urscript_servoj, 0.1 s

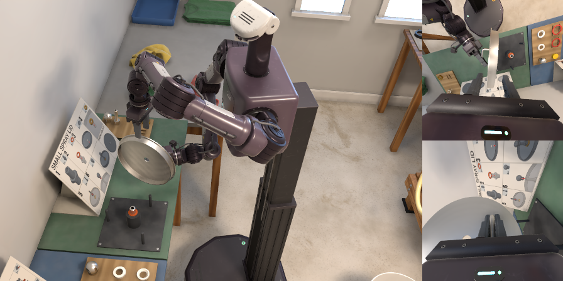R joints 13 37 -95 92 81 -6 -54, 424 -128 179, 99 14 -1, -1 -2 -100, 10. L joints 123 -2 -109 94 -68 32 154, 415 -78 405, 0 0 -100, 53 85 0, 44. Torso joints 933. Base. Camera 412 1090 1476, -15 -71 -69, -99 16 5
servoj([0.2268, 0.6489, -1.6591, 1.6057, 1.4105, -0.1082, -0.9488]) # right
rq_move(232) # right
servoj([2.1462, -0.0286, -1.9063, 1.6326, -1.1799, 0.5533, 2.6828]) # left
rq_move(152) # left
set_torso([0.933])
set_base([0.000, 0.000, 0.0000])

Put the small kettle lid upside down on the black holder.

servoj([0.1979, 0.6387, -1.6184, 1.6007, 1.3948, -0.0778, -0.9344]) # right
rq_move(255) # right
servoj([2.1402, -0.0409, -1.9059, 1.6234, -1.1763, 0.5496, 2.6868]) # left
set_base([0.000, 0.000, -0.0001])
